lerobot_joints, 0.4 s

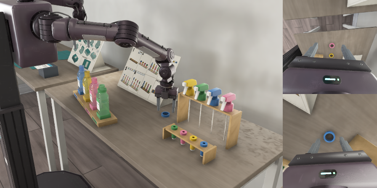R joints 88 46 -123 63 -58 14 -104, 548 -411 40, 1 1 -100, 57 -82 0, 66. L joints 123 59 -126 100 -80 14 27, 477 346 237, 0 0 -100, 98 -17 0, 80. Torso joints 781. Base. Camera -345 -1334 679, 57 72 -40, 78 -62 0
{"right_j1.pos": 88.2, "right_j2.pos": 46.4, "right_j3.pos": -122.6, "right_j4.pos": 62.8, "right_j5.pos": -58.0, "right_j6.pos": 13.7, "right_j7.pos": -103.7, "right_grip.pos": 60, "left_j1.pos": 122.7, "left_j2.pos": 59.5, "left_j3.pos": -125.7, "left_j4.pos": 100.3, "left_j5.pos": -80.0, "left_j6.pos": 14.2, "left_j7.pos": 27.1, "left_grip.pos": 73, "t1.pos": 780.9, "forward.pos": 0.0, "left.pos": 0.0, "turn_left.pos": 0.0}

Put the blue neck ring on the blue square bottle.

{"right_j1.pos": 88.2, "right_j2.pos": 46.3, "right_j3.pos": -122.5, "right_j4.pos": 62.9, "right_j5.pos": -58.0, "right_j6.pos": 13.5, "right_j7.pos": -103.4, "right_grip.pos": 60, "left_j1.pos": 122.6, "left_j2.pos": 59.4, "left_j3.pos": -125.8, "left_j4.pos": 100.3, "left_j5.pos": -80.0, "left_j6.pos": 14.2, "left_j7.pos": 27.1, "left_grip.pos": 73, "t1.pos": 780.9, "forward.pos": 0.0, "left.pos": -0.1, "turn_left.pos": 0.0}
